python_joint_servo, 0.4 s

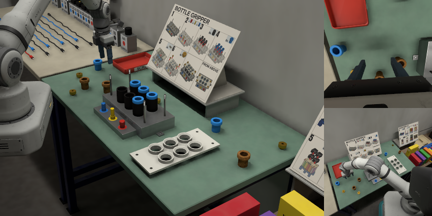R joints -65 54 79 -4 44 38, 346 590 942, 6 3 -100, 49 -87 0, 67. Torso joints 613. Base. Camera 452 -1243 1731, 7 86 -50, 100 -8 1
arm.servo_j([-1.133, 0.942, 1.374, -0.063, 0.772, 0.663])
arm.gripper.move(0.067)
torso.move(0.613)
base.move(0.000, 0.000, 0.000)

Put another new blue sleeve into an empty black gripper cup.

arm.servo_j([-1.238, 1.169, 0.945, -0.070, 0.961, 0.762])
